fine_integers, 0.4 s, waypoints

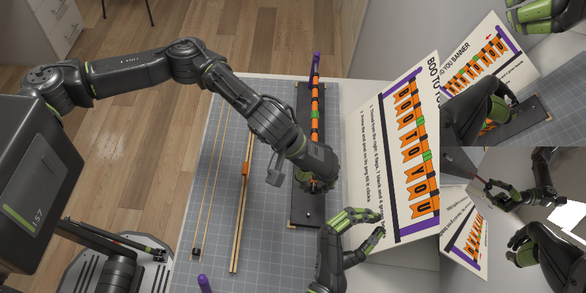R 734 7 238, 83 55 12, -56 79 27, 6, tips 15 36 124, 21 58 125, 4 58 125, -13 58 122, -28 60 109. L 646 129 133, 0 0 -100, -100 -1 0, 6, tips 16 -32 124, 16 -60 126, 7 -45 62, -10 -43 55, -22 -42 50. Base. Camera 561 -283 844, -16 57 -81, 98 17 -7
73410,697,23826,-2324,14748,6971,624,1515,3640,12450,2100,5754,12522,403,5775,12480,-1252,5825,12202,-2752,6031,10926,64558,12895,13310,-22287,22130,-18,582,1606,-3184,12397,1646,-6032,12557,671,-4502,6246,-1038,-4325,5541,-2182,-4214,5043,0,0,0

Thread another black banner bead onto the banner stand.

73429,738,23813,-2330,14758,6959,655,1515,3643,12452,2099,5698,12567,405,5781,12478,-1253,5820,12204,-2746,6027,10927,64565,14596,13350,-22287,22141,-20,0,1662,-4248,12064,1781,-4936,12216,670,-4504,6239,-1061,-4355,5531,-2139,-4213,5032,-3,3,1
